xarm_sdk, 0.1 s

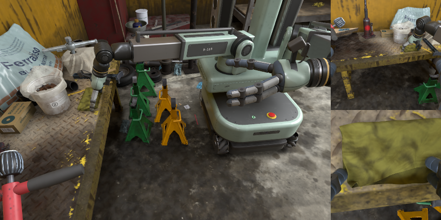R 206 -832 472, -8 -40 -91, -100 6 6, 102, tips 0 -59 146, 12 58 147, -12 63 147. L 540 -370 759, -27 -95 -18, -96 28 0, 126, tips 0 75 145, 12 -74 147, -12 -74 147. Camera 916 -546 1024, -73 3 -68, 8 100 -4
right.set_servo_cartesian([205.6, -831.6, 472.3, 176.1, -23.6, -91.7])
right.set_gripper_position(689)
right.move_thumb(0.0, -59.2, 145.9)
right.move_index(11.5, 57.7, 146.9)
right.move_middle(-11.5, 62.7, 146.7)
left.set_servo_cartesian([540.3, -369.8, 759.4, -179.9, -79.8, -106.3])
left.set_gripper_position(850)
left.move_thumb(0.0, 75.1, 145.5)
left.move_index(11.5, -74.1, 146.5)
left.move_middle(-11.5, -74.1, 146.5)

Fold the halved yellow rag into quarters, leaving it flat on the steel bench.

right.set_servo_cartesian([204.4, -831.7, 469.7, 177.3, -23.6, -92.2])
right.set_gripper_position(691)
right.move_thumb(0.0, -59.1, 146.0)
right.move_index(11.5, 58.1, 146.9)
right.move_middle(-11.5, 62.8, 146.7)
left.set_servo_cartesian([540.2, -369.6, 759.5, -179.9, -79.8, -106.3])
